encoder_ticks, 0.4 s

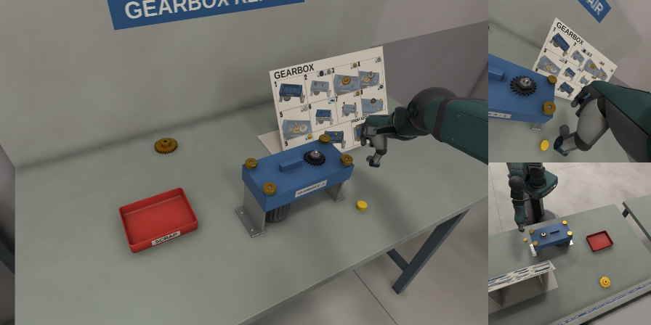R joints 58 11 100 32 6, 374 -468 192, 6 2 -100, 46 -89 1, 28, tips 16 17 106, 16 76 108, 6 44 74. Torso joints 480. Base. Camera 364 178 699, 33 -64 -69, -88 -48 3
2708,2174,3183,2408,2111,28,16,17,106,16,76,108,6,44,74,480,0,0,2048

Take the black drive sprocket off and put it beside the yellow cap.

2621,2217,3119,2421,2234,28,16,18,107,16,76,108,6,44,73,480,0,0,2048
